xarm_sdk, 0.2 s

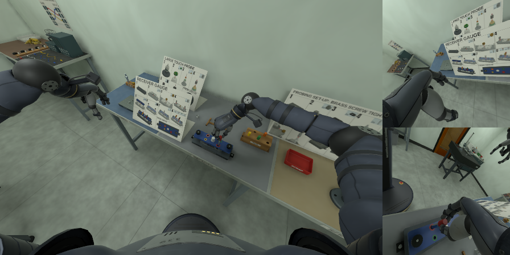R 515 -152 146, 0 -1 -100, -24 97 0, 10, tips 15 34 124, 24 59 125, 7 58 125, -10 43 56, -22 42 51. L 518 360 333, 0 0 -100, -99 -17 0, 73, tips 15 -3 125, 24 -91 126, 6 -91 126, -10 -40 66, -21 -39 59. Base. Head 0 50. Camera 128 0 680, 64 0 -77, 0 -100 0
right.set_servo_cartesian([514.9, -151.7, 146.4, -179.7, -0.3, -165.9])
right.set_gripper_position(88)
right.move_thumb(15.0, 33.5, 124.0)
right.move_index(23.6, 59.0, 125.3)
right.move_middle(6.7, 57.9, 124.9)
right.move_ring(-10.0, 43.4, 55.5)
right.move_little(-21.8, 41.6, 50.9)
left.set_servo_cartesian([518.5, 359.6, 333.0, 179.9, -0.3, -80.2])
left.set_gripper_position(648)
left.move_thumb(14.8, -2.8, 124.7)
left.move_index(24.2, -91.0, 125.7)
left.move_middle(6.4, -90.9, 125.9)
left.move_ring(-9.7, -39.9, 65.9)
left.move_little(-21.1, -39.0, 59.4)
base.move(0.0, 0.0, 0.0)
head.move(0.0, 49.9)

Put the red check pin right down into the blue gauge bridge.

right.set_servo_cartesian([516.2, -151.5, 142.4, -180.2, -0.1, -165.9])
right.set_gripper_position(0)
right.move_thumb(16.0, 46.5, 120.0)
right.move_index(22.8, 52.1, 122.4)
right.move_middle(6.3, 51.9, 122.1)
right.move_ring(-10.2, 43.7, 55.3)
right.move_little(-21.2, 41.2, 50.8)
left.set_servo_cartesian([518.3, 359.7, 333.1, 179.9, -0.3, -80.2])
left.move_thumb(14.9, -3.0, 124.7)
left.move_index(24.1, -91.8, 125.7)
left.move_middle(6.3, -91.7, 125.9)
left.move_little(-20.9, -39.0, 59.4)
